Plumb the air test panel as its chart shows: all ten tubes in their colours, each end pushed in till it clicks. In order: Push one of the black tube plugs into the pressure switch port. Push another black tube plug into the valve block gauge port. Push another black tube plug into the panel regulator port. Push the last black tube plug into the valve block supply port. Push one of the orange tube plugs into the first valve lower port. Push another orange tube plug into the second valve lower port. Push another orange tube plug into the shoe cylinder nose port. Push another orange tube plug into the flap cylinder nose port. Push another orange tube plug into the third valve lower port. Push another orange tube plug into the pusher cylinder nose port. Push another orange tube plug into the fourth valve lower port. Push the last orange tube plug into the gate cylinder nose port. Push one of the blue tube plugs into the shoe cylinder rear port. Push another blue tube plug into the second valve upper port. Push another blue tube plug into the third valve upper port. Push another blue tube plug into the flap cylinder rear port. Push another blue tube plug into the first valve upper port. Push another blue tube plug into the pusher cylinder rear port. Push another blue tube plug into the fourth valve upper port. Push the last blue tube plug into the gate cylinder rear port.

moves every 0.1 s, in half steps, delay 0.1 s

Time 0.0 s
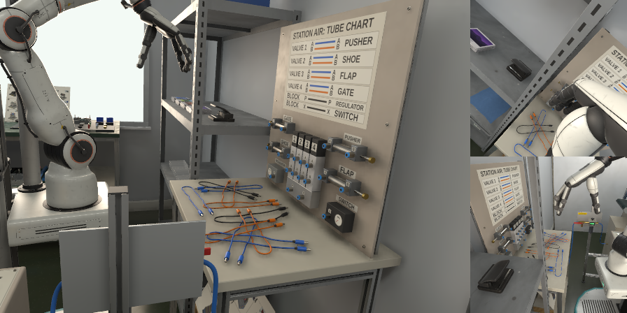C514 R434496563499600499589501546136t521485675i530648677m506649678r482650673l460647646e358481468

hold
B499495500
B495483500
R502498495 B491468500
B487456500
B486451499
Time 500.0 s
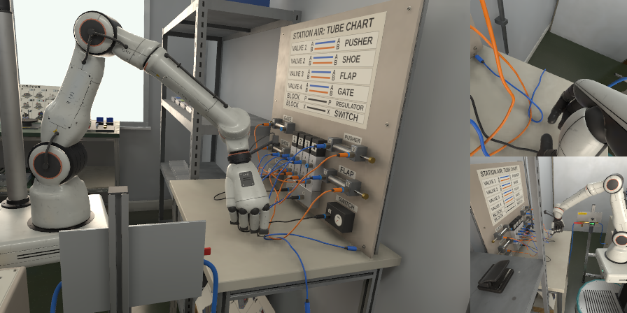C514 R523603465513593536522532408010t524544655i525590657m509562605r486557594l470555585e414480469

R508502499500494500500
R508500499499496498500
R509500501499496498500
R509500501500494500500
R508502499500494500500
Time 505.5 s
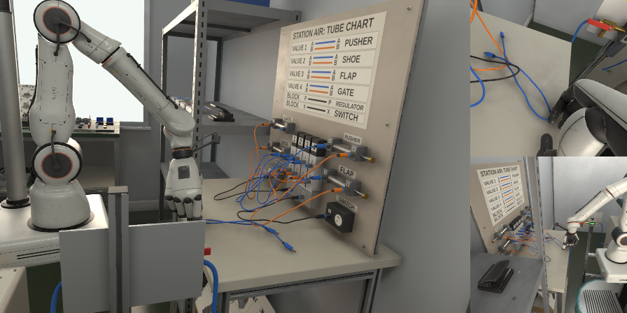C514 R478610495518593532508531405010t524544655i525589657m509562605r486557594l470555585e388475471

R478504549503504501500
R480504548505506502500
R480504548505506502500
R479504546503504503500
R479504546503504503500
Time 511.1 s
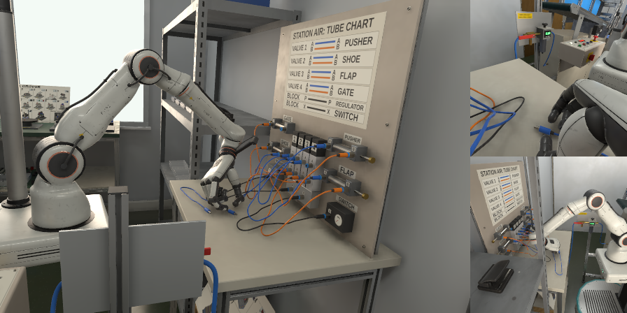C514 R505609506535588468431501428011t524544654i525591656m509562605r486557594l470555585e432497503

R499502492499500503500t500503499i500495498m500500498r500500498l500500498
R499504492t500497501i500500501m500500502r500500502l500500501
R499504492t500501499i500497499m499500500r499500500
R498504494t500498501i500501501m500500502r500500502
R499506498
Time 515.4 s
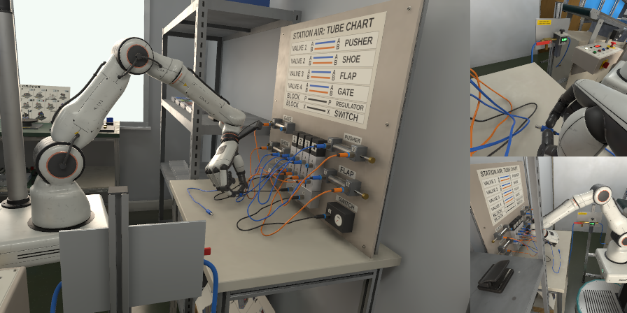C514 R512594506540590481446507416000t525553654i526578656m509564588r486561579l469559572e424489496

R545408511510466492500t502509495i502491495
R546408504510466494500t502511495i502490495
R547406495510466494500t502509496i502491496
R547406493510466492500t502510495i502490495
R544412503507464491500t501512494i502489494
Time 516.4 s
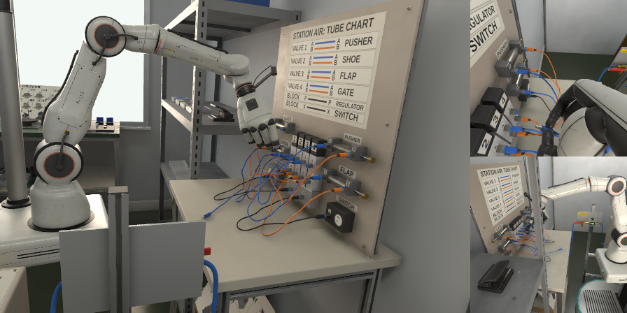C514 R542558514542586530516525405000t525553654i526578657m509564588r486561579l469559572e413481482

R542540448506480500500
R534534466504488499500
R528530483
R519520495501500497500
R512514498t501514493i503486492
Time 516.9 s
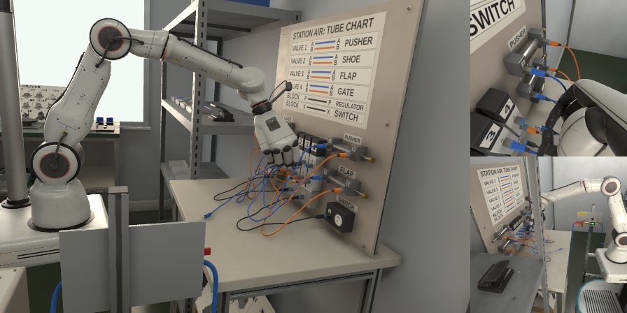C514 R552568506536584539530529409000t525552655i526578657m509564588r486561579l469559572e419483479

R504506499t501510496i502491495r499500499
R498500501500500500500t500508497i501492496
hold
hold
R499500498
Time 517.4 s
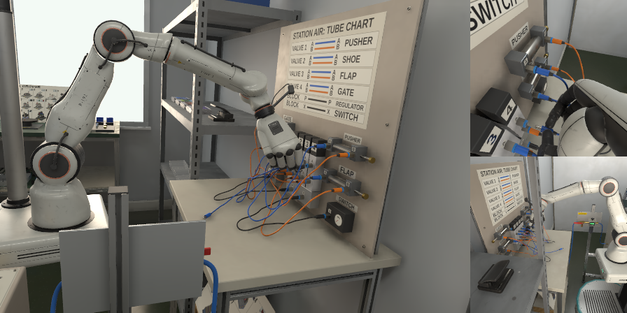C514 R554569506536584540530530409000t525552655i526577657m509564588r485561579l469559572e419483480

hold
R499498496
hold
hold
R499500498
R503500501500502500500t501509496i502491496
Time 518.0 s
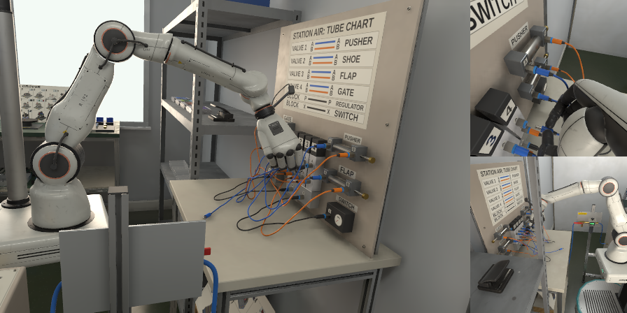C514 R554569506536584539530530409000t524552655i526577657m509564588r485561579l469559572e420483480

R506498504501502502500i502491495
R508498505499502503500t501510495
R508498503499502503500t501511495i501490495
R508498503499502503500t501513494i502488493
R508498503499502503500t502515493i503486492
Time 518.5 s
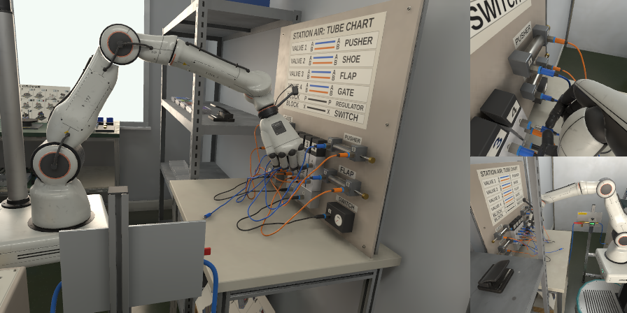C514 R556570507535586538527529408000t524552655i526577657m509564588r485561579l469559572e423485481

R505498502499502503500t502517492i503484491
Rt502519490i503482489
Rt502518491
Rt501514493i497486492m500500499r500501499l500501499
Rt502510495i498489494
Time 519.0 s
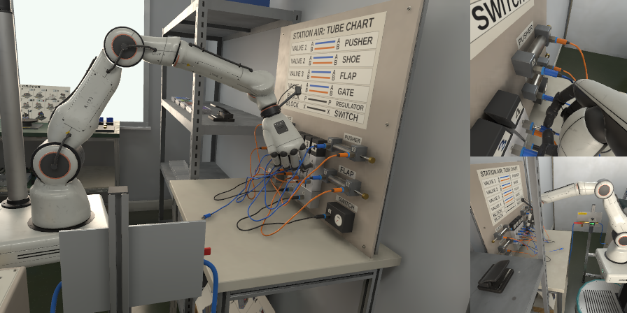C514 R557570507535586537526529408000t523553655i528578658m509564588r485561579l469559572e425486482

Rt502510495
Rm500500501l501500500
hold
hold
R498498501
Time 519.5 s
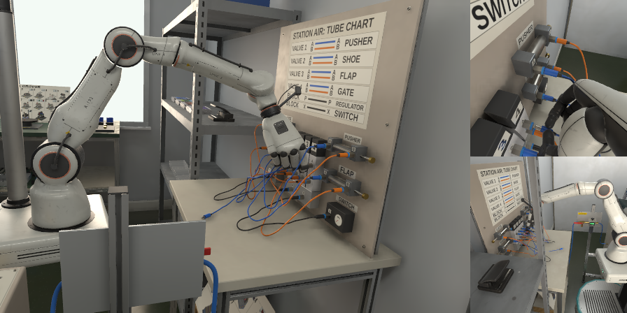C514 R557570507535586537526529408000t523553655i527578658m509564589r486562578l468560571e425486482

R499498503
R501496502
R501496502
R499496503
R499498503
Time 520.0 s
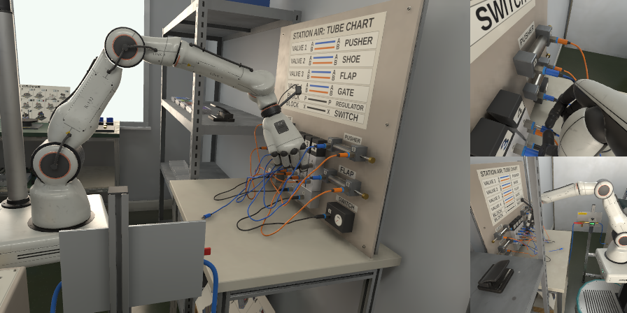C514 R558569508535586537526529408000t523553655i527578658m509564589r486562578l468560571e425486482

R501498502
R503498501
R503498501
R502498499
Rr500500501l501499501
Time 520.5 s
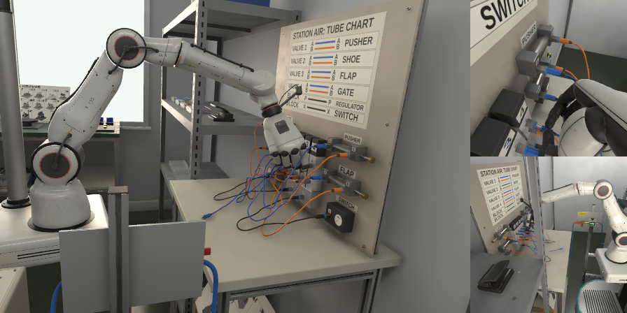C514 R558570508535586537526529408000t523553655i527578658m509564589r486562578l468560571e426487483

R500496500t503512494i502487492
Rt503514493i502485491
Rt503516492i503483490
Rt504518491i504482489
Rt504520489i504480487
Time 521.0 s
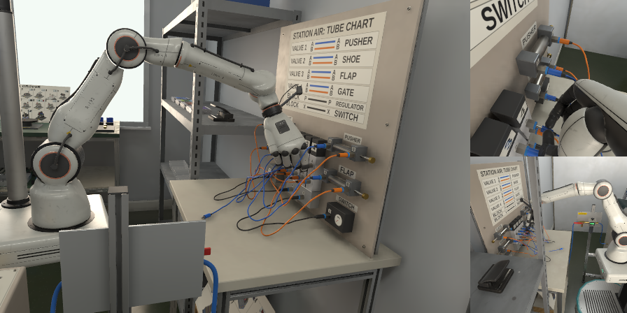C514 R558569509535586537526529408000t523553655i526578658m509564589r486561579l469559572e426487483

R500498500t504521489i505479487
R503498501
hold
hold
hold
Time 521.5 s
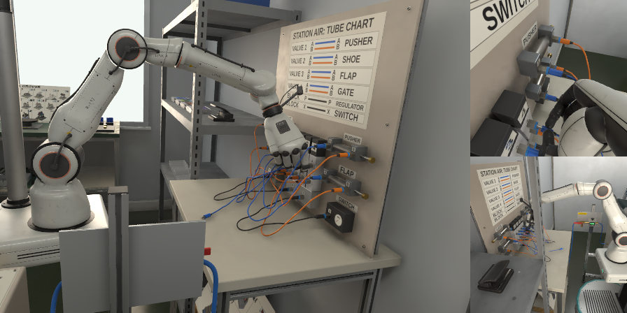C514 R559569509535586537526529408000t523553655i526578658m509564589r486561579l469559572e427487483

R503498503
R507498506
R510498509
R512498510
R515496511
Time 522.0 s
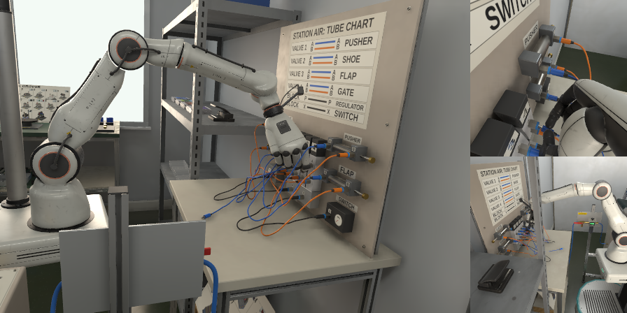C514 R560570509535586537525529408000t522554655i526578658m509564589r486561579l469559572e428488483

R515496511
R518498513
R520498514
hold
hold
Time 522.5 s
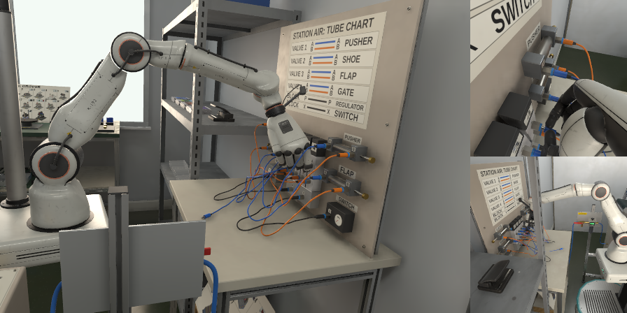C514 R561569509535586537525529408000t520554655i526578658m509564589r486561579l469559572e429489484

hold
hold
R512498510
hold
hold
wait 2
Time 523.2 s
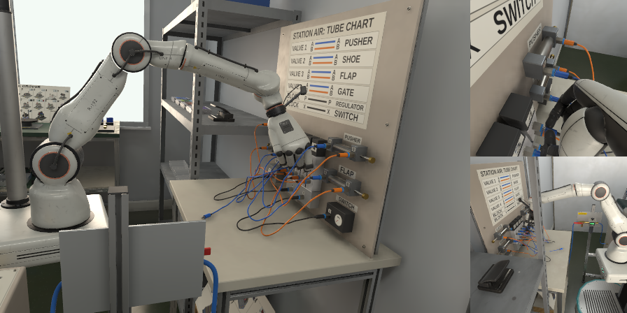C514 R562569510535586537525529408000t520554655i526579658m509564589r486561579l469559572e430489484

R511500511
R512498508
hold
hold
hold
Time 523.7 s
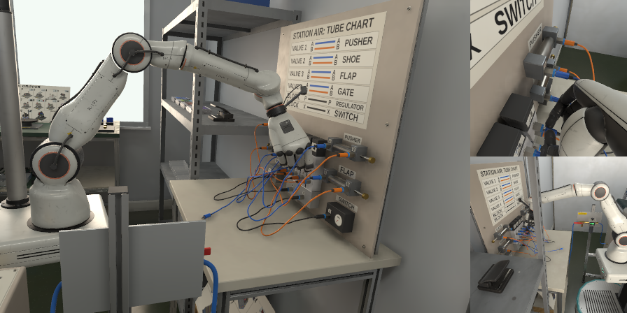C514 R562569509535586537525529408000t520554655i526578658m509564589r486561579l469559572e430489484

R507498506t506518491i504481488m500500502r500499501l500500501
R503500503t505508495i502491493m500498507r500500504l501499502
R501500502t504498499i500502497m500498512r500495508l501498506
R500498500t503494500i499506499m499499512r500498507l501498507
R499498498t502493501i499506500
Rt501495501i499505500r500500503
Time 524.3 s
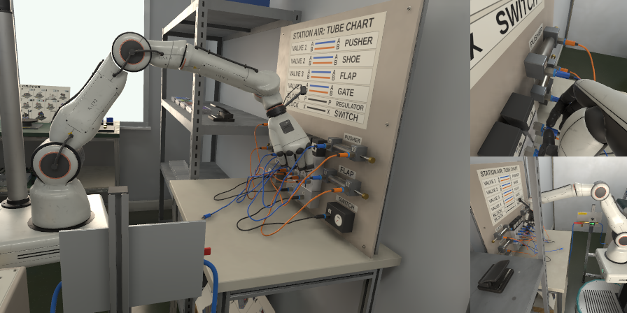C514 R562569510535586537526529408000t524552654i526582656m509562600r486557587l469557578e429489484

Rt501499500i500503499m500500503r500500503l500500502
R495498498i500502500r500500503l500500502
R492500497503500497500t500501500r500500503l500500502
R490502495503498492500l501500502
R490502495503498490500i500499500r500499502
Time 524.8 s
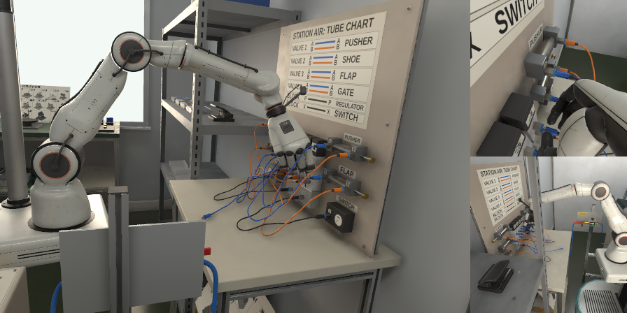C514 R562570509536585538527530408005t525548655i525587657m509562605r486558592l469557583e427487483

R488502496503500490500l501499501
R488502496503500492500i500498500l500499501
R490502495503498492500l500499501
R492500497502500495500
hold
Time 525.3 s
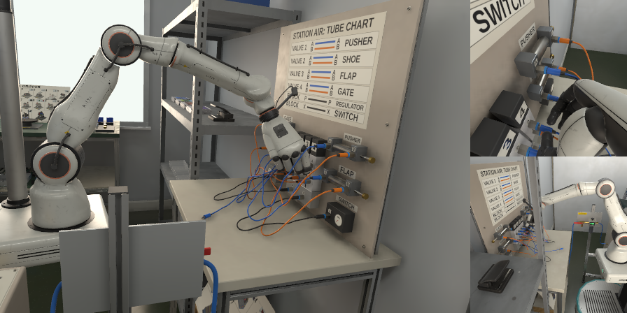C514 R560570509542581541530530409004t525548655i525586657m509562605r486557594l469556584e423485481

Ri500499500
hold
hold
Rt500501500i500498500
Rt500505500i501495500
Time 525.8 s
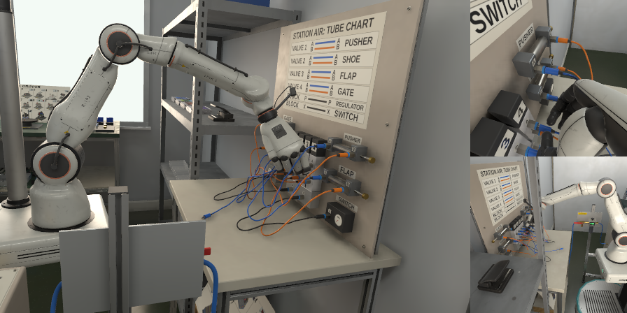C514 R559570509543581541530530409004t525549655i525585657m509562605r486557594l469555585e422484481

Ri501494500
Rt499500500i500494500
Rt500500499i500499499
Rt500504498i500495497m500500498r500500498l501500498
Rt501509497i501492496m500499495r500500496l501501496
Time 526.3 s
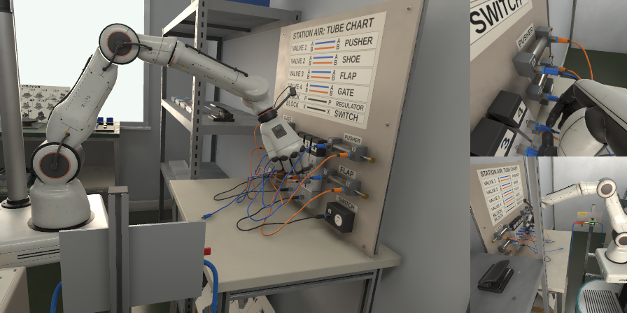C514 R559570509543581541530530409000t524551655i526580657m509562605r486557593l470555584e422484481

Rt501510496i502491495r500500496
Rm500500495r500500496l501501496
Rm500500495r500500496l501501497
Rm500500496r500501496l501501497
Rm500500496r500501496l500501497
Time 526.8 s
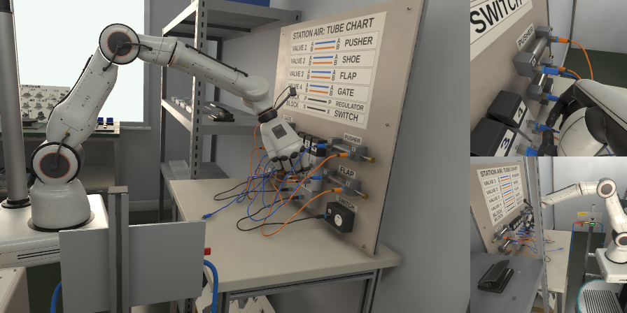C514 R559570509543581541530530409000t525553654i527579656m509561597r486557586l470557578e422484481

Rm500500496r500501496l500501497
Rm500500496r499501496l500501497
Rm500501496r499501497l500501497
hold
Rm500502498r500502498l500501498
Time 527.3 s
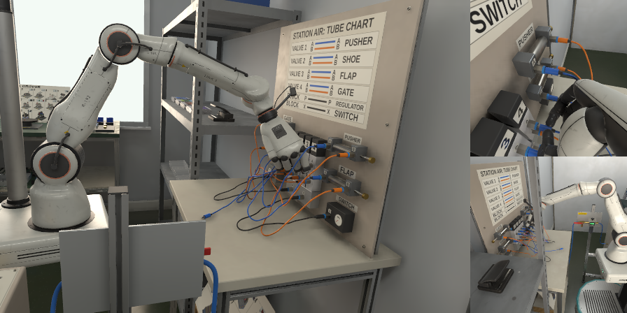C514 R559570509543581541530530409000t525553654i527579656m509563590r486559581l469559573e422484481

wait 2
R498498501t501511495i501490495r499501500l500499500
Rt502517492i503484491l500499501
R501498502t502518491i503482490
Rt502518491r500501499l501500500
R504494505
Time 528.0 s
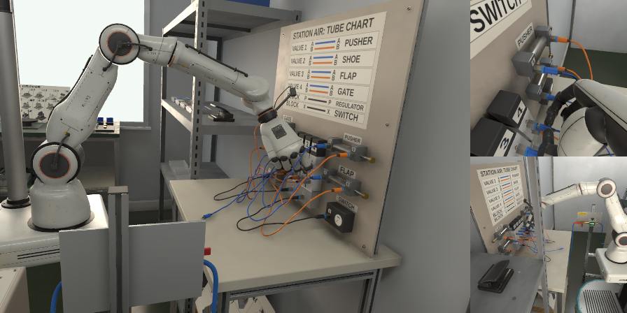C514 R559571508543581540529530409000t525554654i532579657m509564589r485560580l468559573e422485481

R505494507
R505496509i498481489
R508496510
R509498512
R508498510
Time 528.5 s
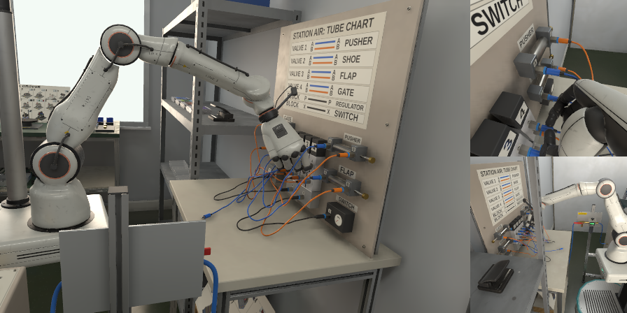C514 R560570509543581540529530409000t521555654i526579657m509564589r486561580l469559572e423485482

R511498511
R513498512
hold
hold
hold
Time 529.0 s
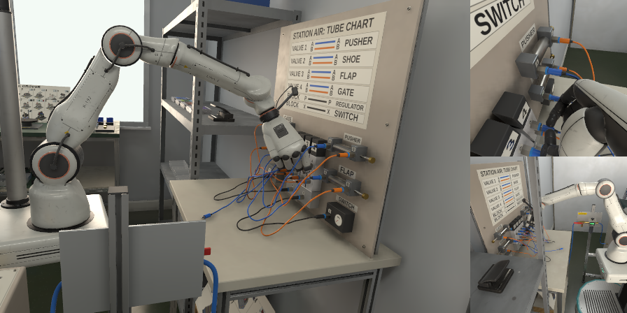C514 R561570509543581540529530409000t521555653i526580657m509564589r486561580l469559572e424486482

R512498508
hold
R512498508
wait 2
R509498507
R512498508
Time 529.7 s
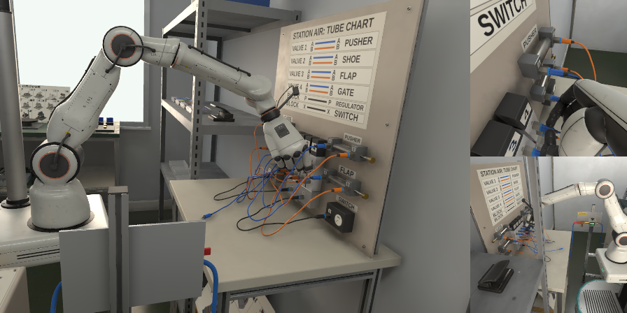C514 R562570510543581540529530409000t521555653i526580657m509564589r486561580l469559572e425486482

hold
R512498510
hold
R510498509
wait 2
R505498507
R500498504
R496498501
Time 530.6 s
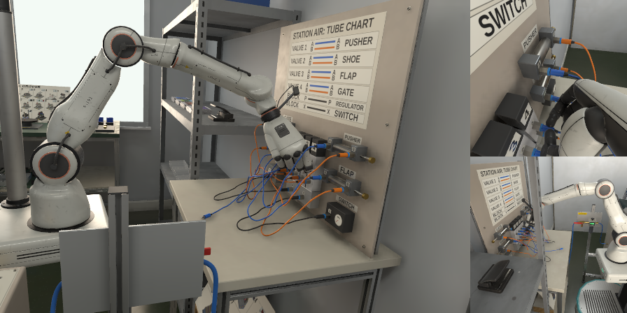C514 R562570510543581540529530409000t521555653i526580657m509564589r486561580l469559572e425486482

R491498499
hold
hold
Rt505518491
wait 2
Rt504511494i503487492m500500503r500499502l501499502
R496498501t502499499i500500497m500500506r500499505l501499505
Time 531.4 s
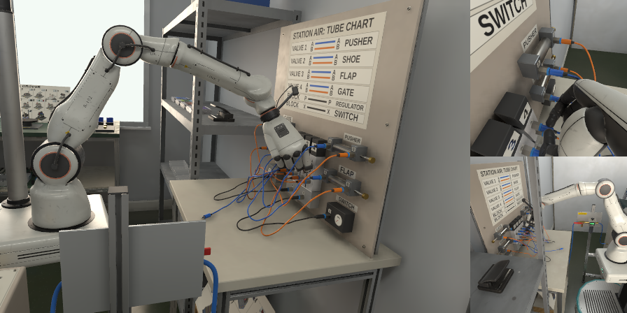C514 R561570509543581541530530409000t523555654i526579657m509564589r486561580l469559572e424485482

R498498501t502490502i499508499m500497511r500496510l502496508
Rt501489502i498510500m500499512r500497510l501497509
R500500500t500491501i498509501r500499507
R500498500t500497499i500503500m500500503r500500503l500500504
R492492497t500500499m500500502r500500502
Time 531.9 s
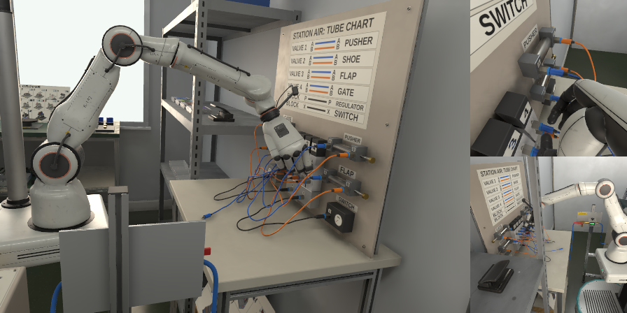C514 R561570510543581541530530409011t524544655i525590657m509562604r486557592l470555583e424485482

R483484494500498500500i500499500
R471474498496492501500
R462466506493484503500i500499500
R456462525489474504500
R454458541485462506500
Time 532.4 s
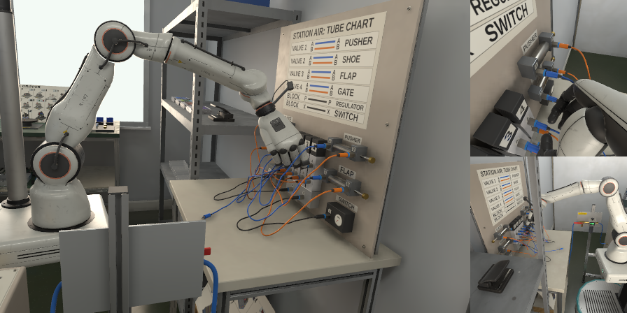C514 R554564511538583541538527411010t524544654i525590657m509562605r486557594l470555585e416482480

R454462554481454507500
R456466559480450510500
R458472559480448510500
R461478554480448510500
R462484547482448509500
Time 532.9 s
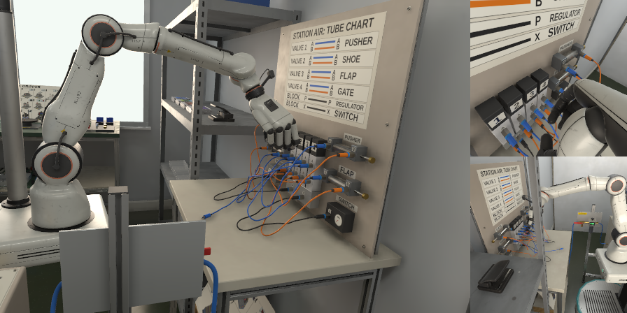C514 R541556526513592536572516433010t524544654i525589657m509562605r486557594l470555585e411480480

R460486541483446511500t500497500i499503500
R462494529483448513500t500495500i499505500
R465498520485450512500
R466506507488452513500
R468510495491454516500
